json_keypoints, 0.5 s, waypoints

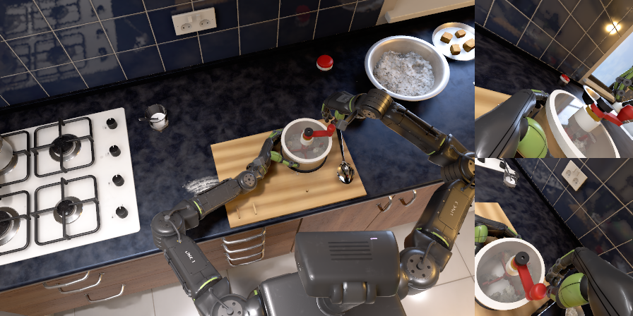R 552 -226 180, 1 0 -100, 91 41 1, 3, tips 14 38 124, 24 56 125, 7 57 125, -10 40 66, -22 39 59. L 550 -103 67, -1 -96 -26, -100 1 0, 96, tips 15 24 116, 21 -113 121, 4 -112 122, -12 -113 118, -27 -103 103. Base. Camera -39 186 1263, 44 -7 -89, -25 -97 -4
{"right": {"points": [551.2, -225.9, 299.6, 541.8, -231.0, 179.5, 563.0, -221.3, 179.7], "thumb": [14.4, 38.1, 124.3], "index": [23.6, 55.9, 125.3], "middle": [6.6, 56.9, 125.4], "ring": [-9.8, 40.2, 65.8], "little": [-21.7, 39.1, 59.2]}, "left": {"points": [550.7, 12.6, 98.0, 491.6, -102.6, 66.6, 607.5, -103.8, 66.6], "thumb": [14.6, 24.3, 115.7], "index": [21.2, -113.2, 120.6], "middle": [3.8, -111.6, 122.5], "ring": [-12.3, -113.0, 118.1], "little": [-27.4, -103.1, 102.9]}, "base": [0.0, 0.0, 0.000]}

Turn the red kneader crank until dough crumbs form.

{"right": {"points": [459.3, -168.0, 297.6, 448.4, -172.5, 177.6, 470.4, -162.5, 177.6], "thumb": [15.2, 37.2, 124.4], "index": [23.9, 55.9, 125.1], "middle": [5.9, 56.8, 125.2], "ring": [-9.5, 39.9, 65.3], "little": [-21.5, 39.1, 59.2]}, "left": {"points": [550.6, 10.3, 98.3, 491.4, -104.8, 66.5, 607.4, -106.1, 67.0], "thumb": [14.6, 23.3, 115.9], "index": [21.7, -105.3, 123.4], "middle": [4.1, -108.2, 122.9], "ring": [-12.3, -112.2, 118.1], "little": [-27.6, -104.2, 102.7]}, "base": [-0.1, -0.2, 0.000]}
